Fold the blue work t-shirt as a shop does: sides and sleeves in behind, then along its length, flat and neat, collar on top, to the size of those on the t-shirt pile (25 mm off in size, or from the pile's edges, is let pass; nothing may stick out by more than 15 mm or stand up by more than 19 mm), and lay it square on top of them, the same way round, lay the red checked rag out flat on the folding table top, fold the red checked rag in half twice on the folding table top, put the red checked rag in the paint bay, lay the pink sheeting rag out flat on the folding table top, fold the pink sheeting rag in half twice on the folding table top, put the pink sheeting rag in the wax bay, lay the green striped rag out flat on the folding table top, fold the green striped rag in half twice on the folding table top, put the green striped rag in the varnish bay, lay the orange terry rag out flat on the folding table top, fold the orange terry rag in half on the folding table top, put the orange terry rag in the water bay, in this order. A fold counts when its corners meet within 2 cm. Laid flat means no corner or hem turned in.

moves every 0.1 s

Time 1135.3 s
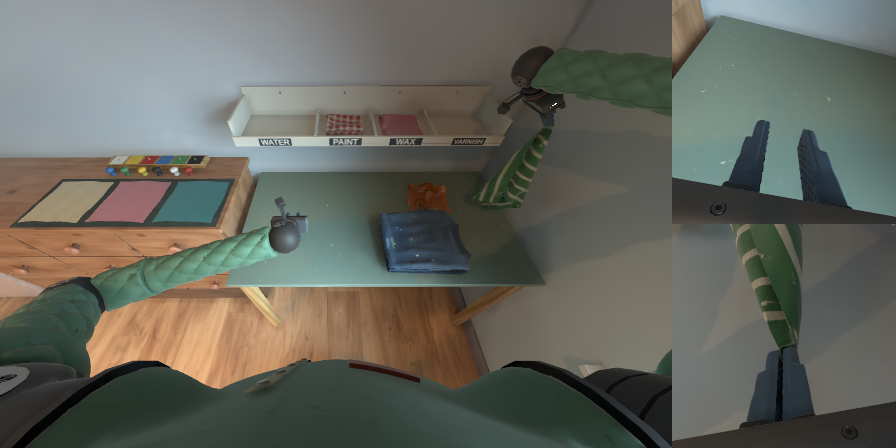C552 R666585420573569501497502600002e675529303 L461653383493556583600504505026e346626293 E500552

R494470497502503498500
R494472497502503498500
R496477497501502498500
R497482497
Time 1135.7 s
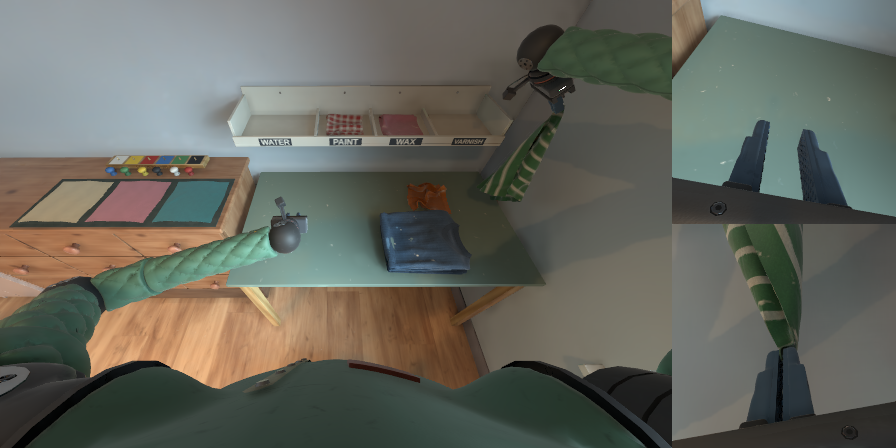C552 R664575419574567499501500600002e675526303 L461653383493556583600504505026e347626293 E500552

R498490497500501499500
hold
R499498499
Re494497509
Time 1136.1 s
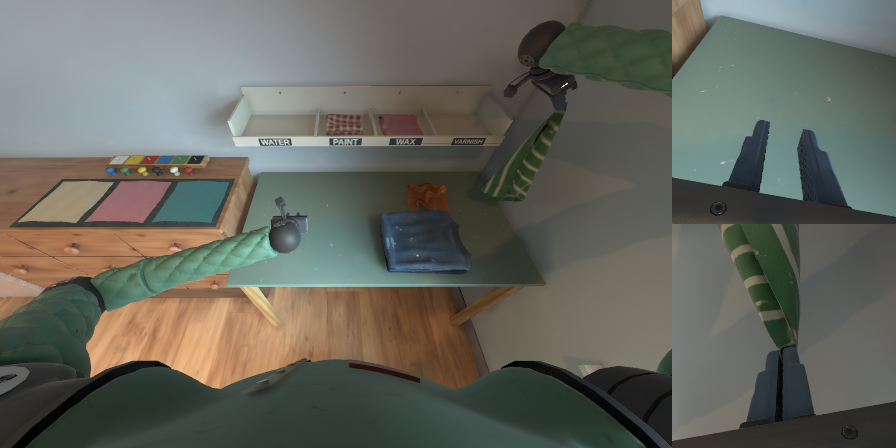C552 R664574419575567499501500600002e675526303 L461653383493556583600504505026e346626293 E500552

hold
R498497498
hold
hold
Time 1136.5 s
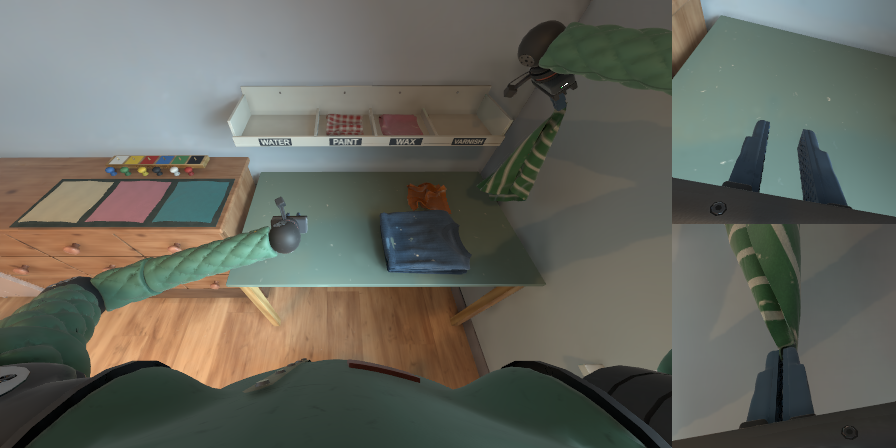C552 R664574419575567499501500600002e675525303 L461653383493556583600504505026e347626293 E500552

hold
R498498498
hold
hold
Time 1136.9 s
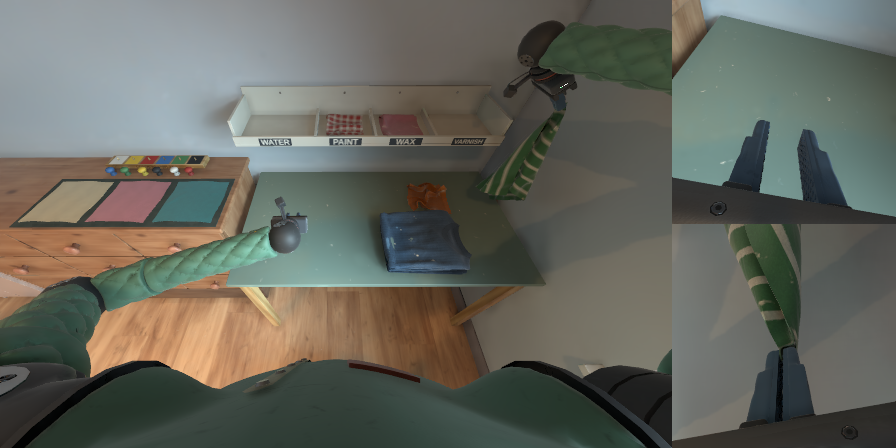C552 R664574419575567499501500600002e674525303 L461653383493556583600504505026e346626293 E500552

hold
hold
hold
hold
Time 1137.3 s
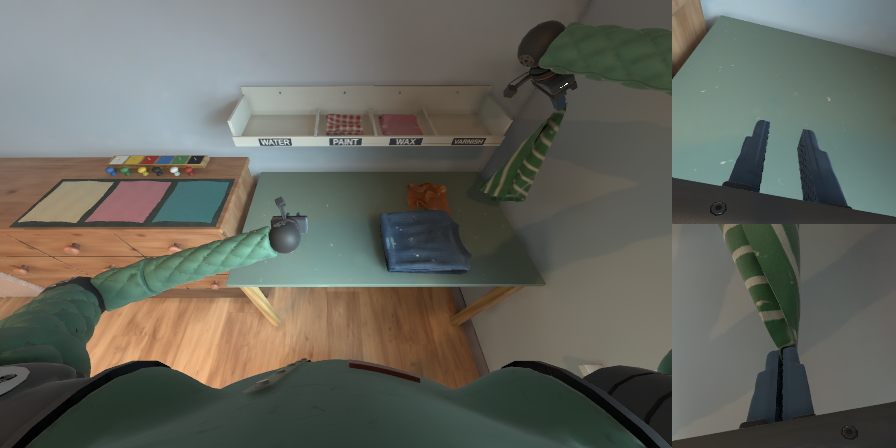C552 R664574419575567499501500600002e675525303 L461653383493556583600504505026e346626293 E500552

hold
hold
hold
hold
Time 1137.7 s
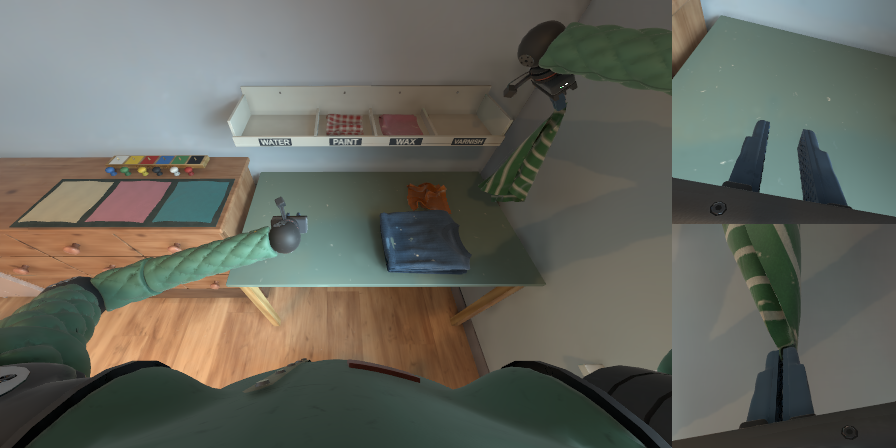C552 R664574419575567499501500600002e675525303 L461653383493556583600504505026e346626293 E500552

hold
hold
hold
hold
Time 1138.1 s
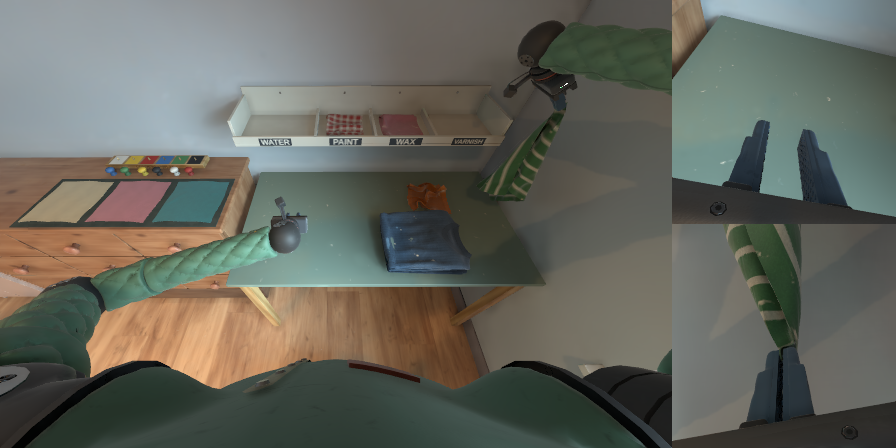C552 R664574419575567499501500600002e675525303 L461653383493556583600504505026e346626293 E500552

hold
hold
hold
hold
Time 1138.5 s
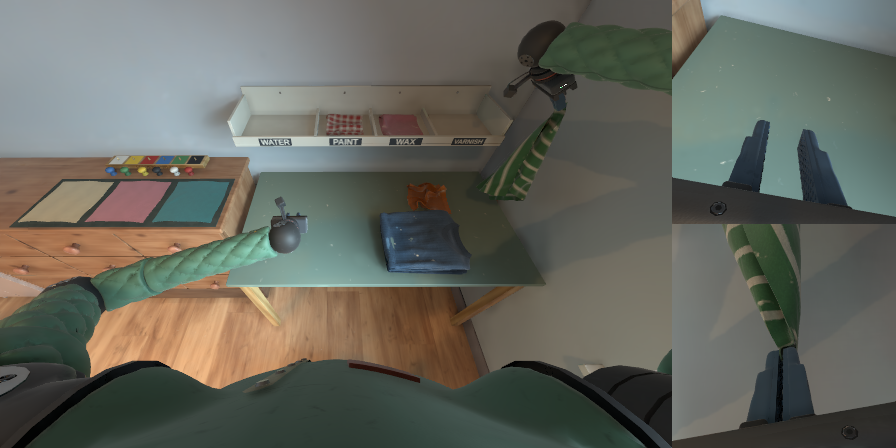C552 R664574419575567499501500600002e675525303 L461653383493556583600504505026e346626293 E500552

hold
hold
hold
hold
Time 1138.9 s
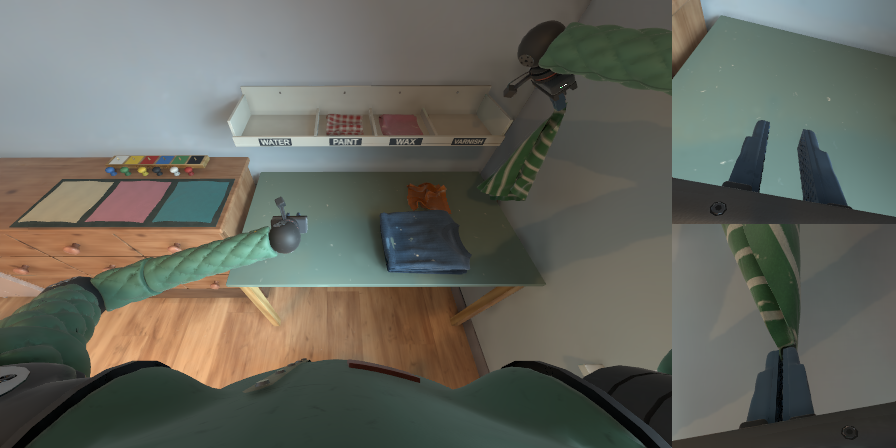C552 R664574419575567499501500600002e675525303 L461653383493556583600504505026e346626293 E500552

hold
hold
hold
hold
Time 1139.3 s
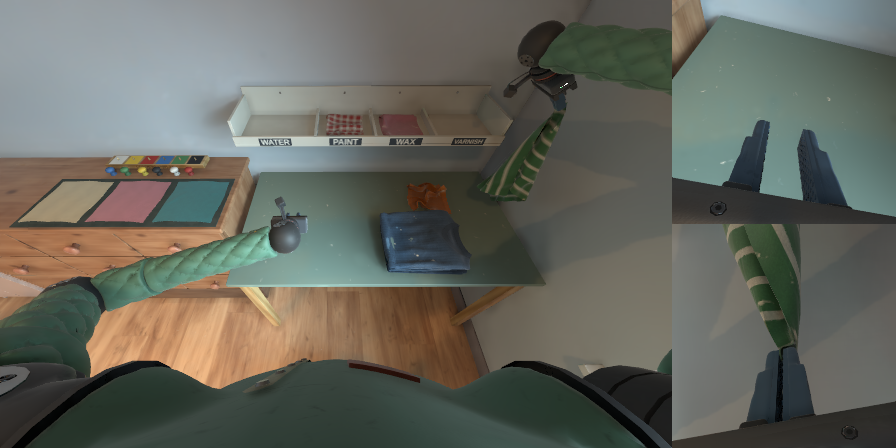C552 R664574419575567499501500600002e675525303 L461653383493556583600504505026e346626293 E500552

hold
hold
hold
hold
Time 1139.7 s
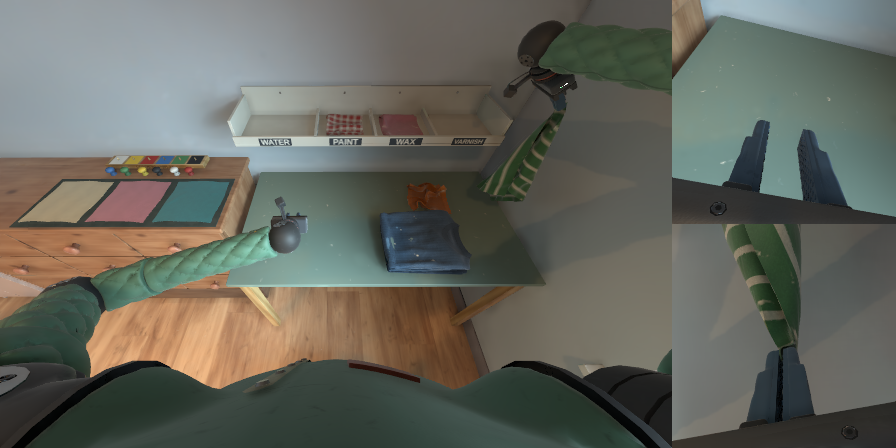C552 R664574419575567499501500600002e675525303 L461653383493556583600504505026e346626293 E500552

hold
hold
hold
hold
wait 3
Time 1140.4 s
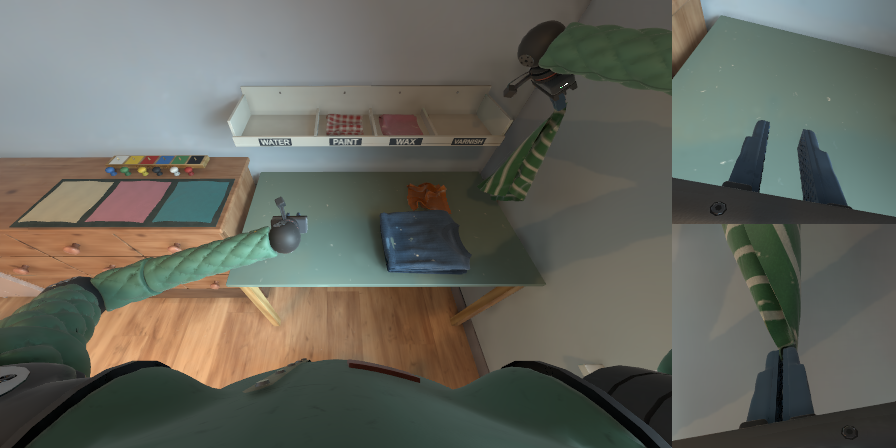C552 R664574419575567499501500600002e675525303 L461653383493556583600504505026e346626293 E500552

hold
hold
hold
R493496498502499500500
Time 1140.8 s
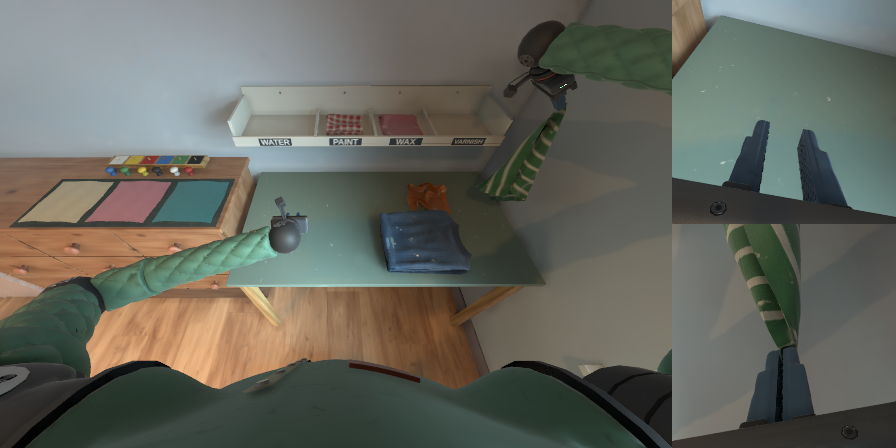C552 R664574419575567499501500600002e675525303 L461653383493556583600504505026e346626293 E500552

R486495498504498501500
R480494497506498502500
R476493496507498503500
R473493496507497503500
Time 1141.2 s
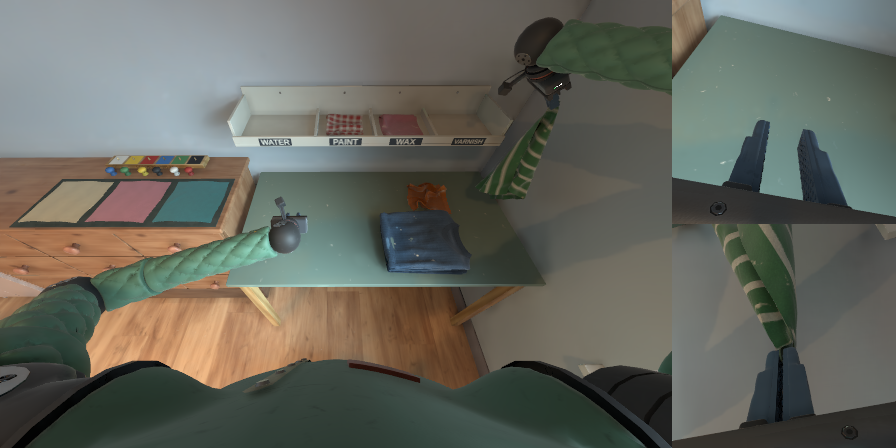C552 R656572418573568507498492600002e675525301 L461653383493556583600504505026e346626293 E500552

R472494496507497503500
R471494497507497503500e497498505
R469494497507496503500e496497506
R468494496507497503500e495499508
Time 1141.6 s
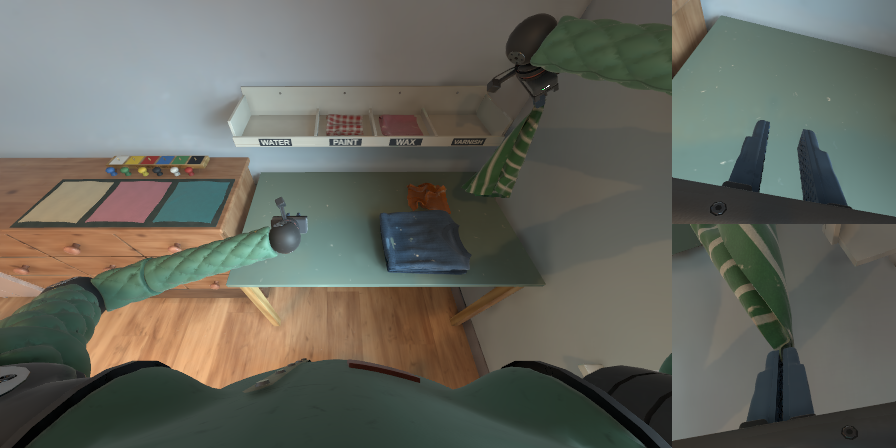C552 R644570417569570518493481598002e676525301 L461653384493556583600504505026e347626293 E500552

R467494495507497503500e495499508
R467496495507497503500
R466497495507497504500
R466499496507496506500
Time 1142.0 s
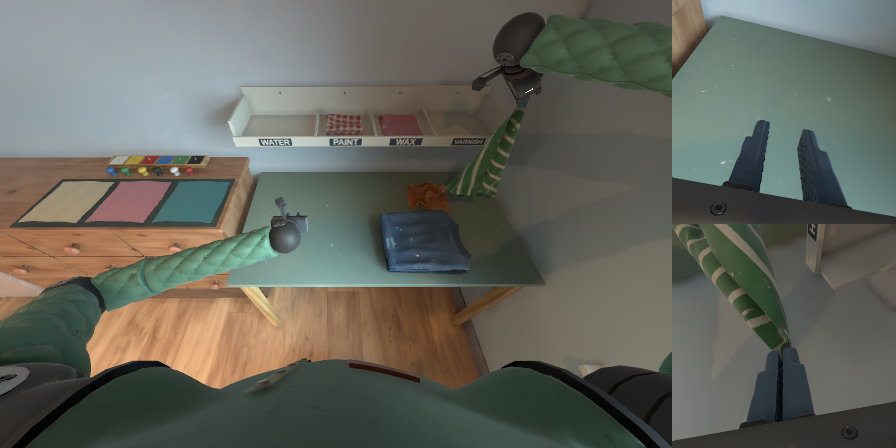C552 R630569416564571529490470595002e675525302 L461653384493556583600504505026e347626293 E500552

R464499496506496508500
R462498495506496509500
R460498495506497509500e493499511
R460498496505497509500e492497512
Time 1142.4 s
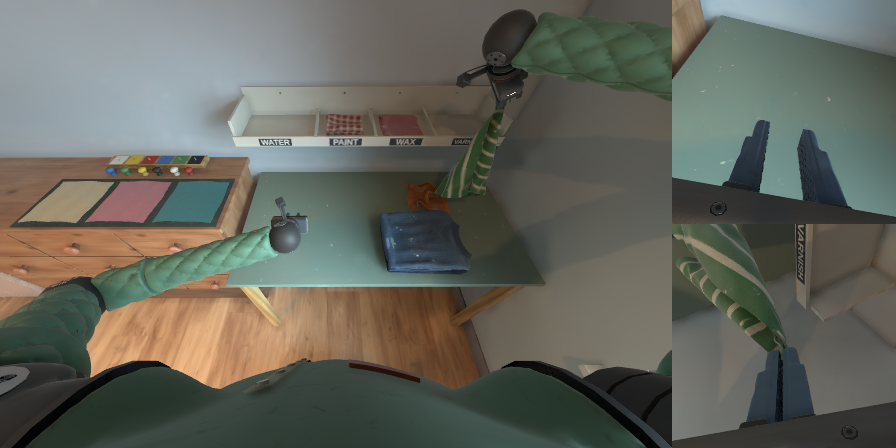C552 R614569415553575539490460591002e675525303 L461653384493556583600504505026e347626293 E500552

R459497495505496509500
R458497494506496508500
R459498494506496508500
R458498494505496509500
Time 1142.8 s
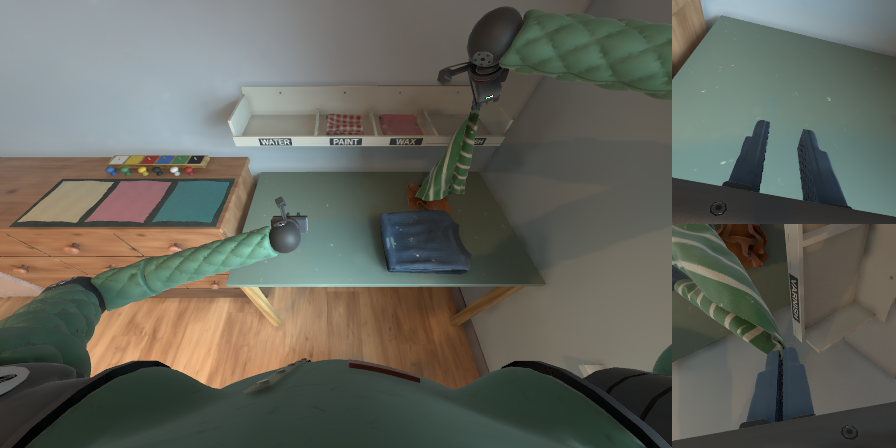C552 R596569413541577548490452587002e673526307 L461653384493556583600504505026e347626293 E500552

R459499494505496509500e491501514
R460499494506497508500e491500514
R460499495505497508500e491503515
R461500495503497508500e488503517
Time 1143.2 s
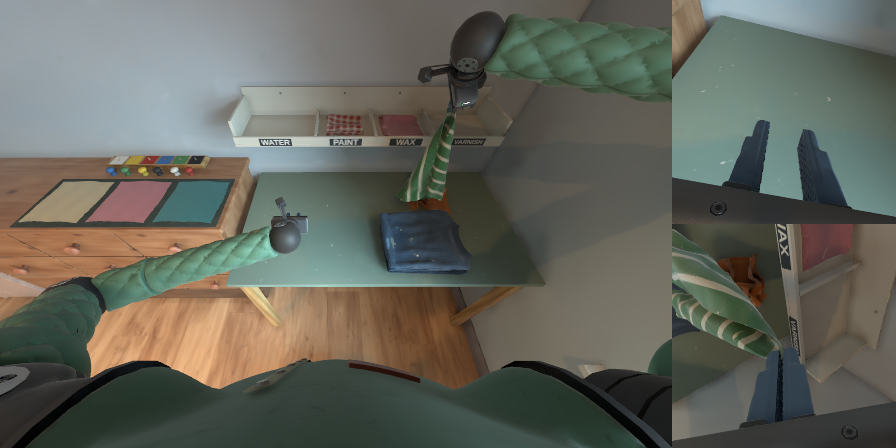C552 R579569411529578556493444582002e670526311 L461653384493556583600504505026e347626293 E500552

R460500493501497507500e485501520
R459501493500498506500e484501522
R460501494500498506500e483500522
R459501494500498507500
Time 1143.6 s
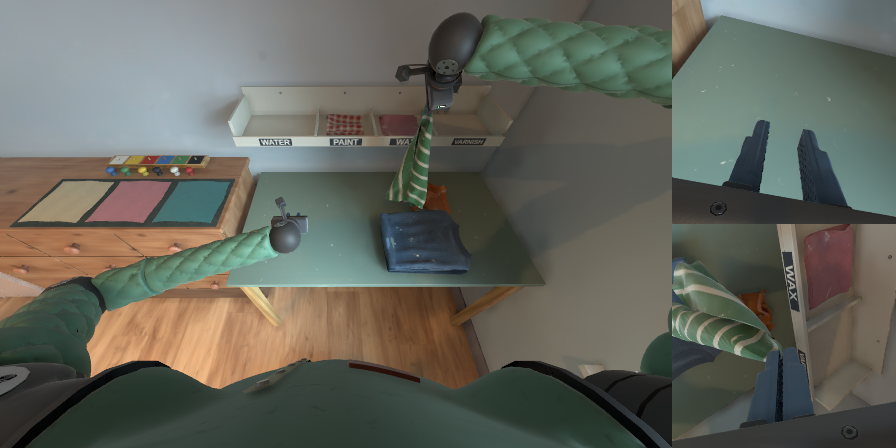C552 R561570409519580557496443582002e664526319 L461653384493556583600504505026e347626293 E500552

R459500494500498507500
R460502493499498506500
R461504494500498506500
R463504495500498507500e483505519
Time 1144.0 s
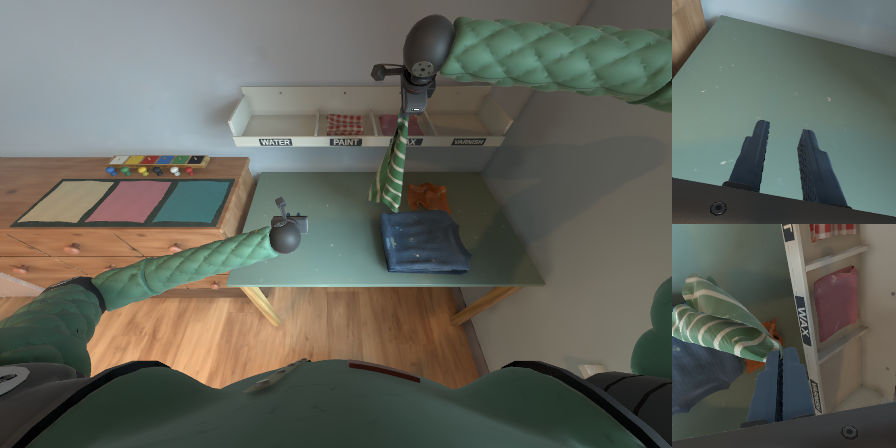C552 R544572407510582557499443582002e657527327 L461653383493556583600504505026e347626293 E500552

R467504495500497507500e484504516
R471504495500498505500
R473504495500499504500
R475504495
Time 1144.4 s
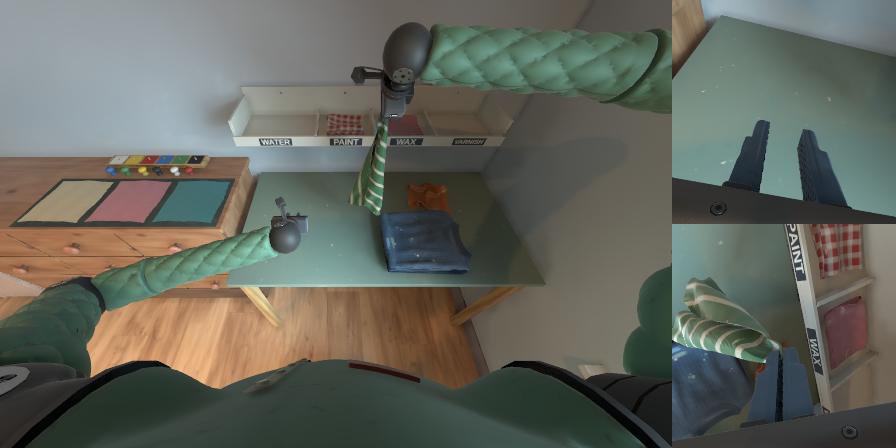C552 R531574405501582557501443582002e651528334 L461653383493556583600504505026e347626293 E500552

R478505496
R480507496
R481508496
R482508496e482502514
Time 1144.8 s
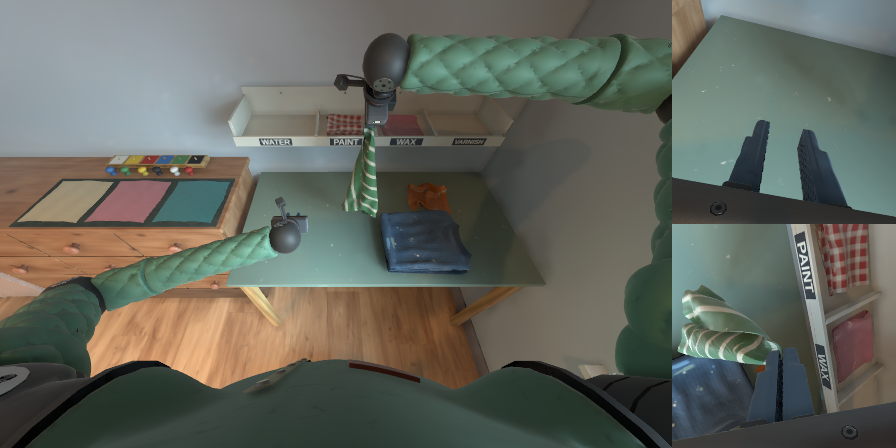C553 R521578404501582557502443582002e644530340 L461653383493556583600504505026e348626293 E500552

R484507496
R488506497
R492505498
R496502498
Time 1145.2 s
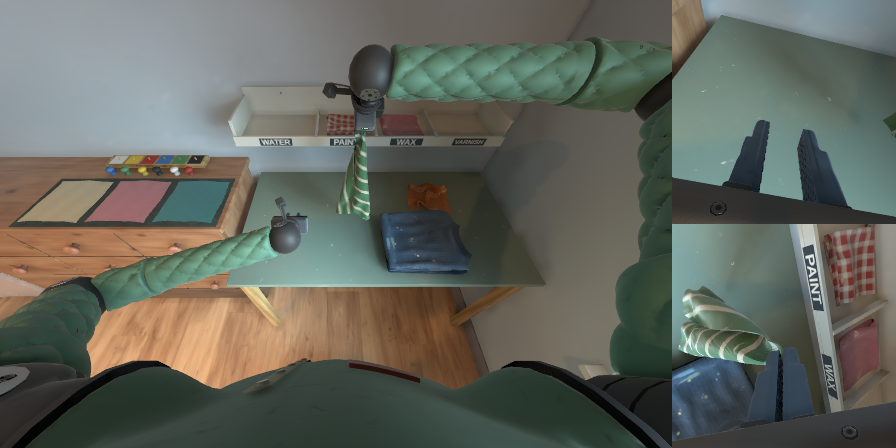C553 R516581403501582557501443582002e639530343 L461653383493556583600504505026e348626293 E500552

hold
hold
hold
R501498499
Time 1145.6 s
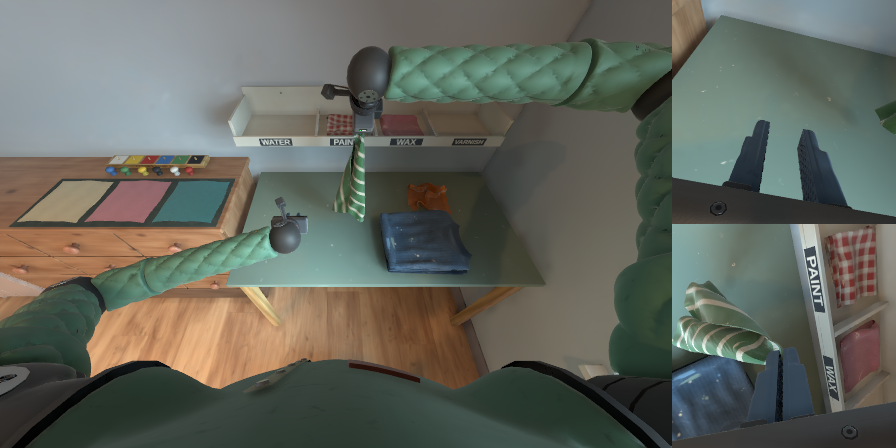C553 R515581403501582557501443582002e639530344 L461653383493556583600504505026e348626293 E500552

hold
R503499499
hold
hold
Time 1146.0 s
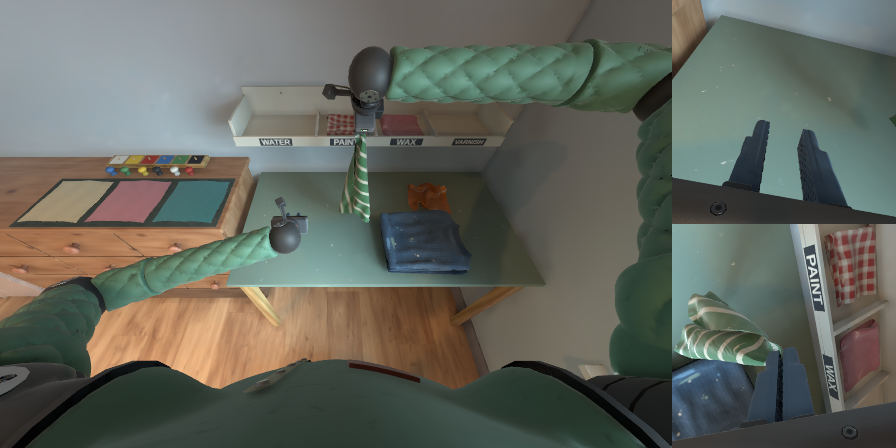C553 R516581403501582557502443582002e639530343 L461653383493556583600504505026e348626293 E500552

hold
hold
hold
hold
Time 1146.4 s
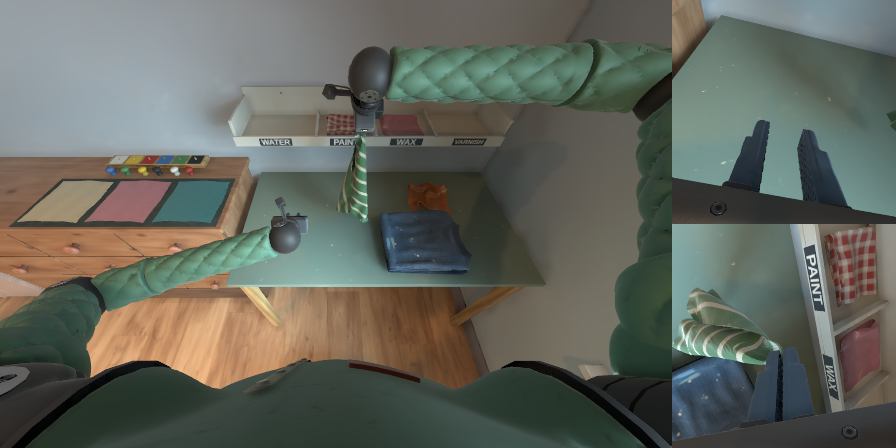C553 R516581403501582557502443582002e639530343 L461653383493556583600504505026e348626293 E500552

hold
hold
hold
hold
